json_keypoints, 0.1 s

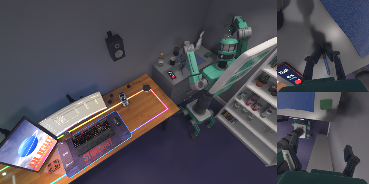R 357 -430 492, 0 0 -100, 0 -100 0, 116. L 481 66 121, 3 -1 -100, -44 -90 0, 9. Base. Camera -497 1150 1581, 52 -22 -82, -47 -88 -6
{"right": {"points": [357.6, -430.1, 611.6, 357.3, -361.7, 491.8, 357.3, -497.7, 491.4]}, "left": {"points": [478.4, 67.0, 240.9, 475.1, 52.4, 120.9, 487.8, 78.7, 120.9]}, "base": [0.0, 0.0, 0.000]}

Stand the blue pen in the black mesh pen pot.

{"right": {"points": [362.0, -427.4, 607.8, 362.7, -360.4, 488.0, 362.7, -493.4, 487.5]}, "left": {"points": [476.5, 67.9, 251.3, 477.1, 56.4, 131.4, 486.0, 74.9, 131.4]}}
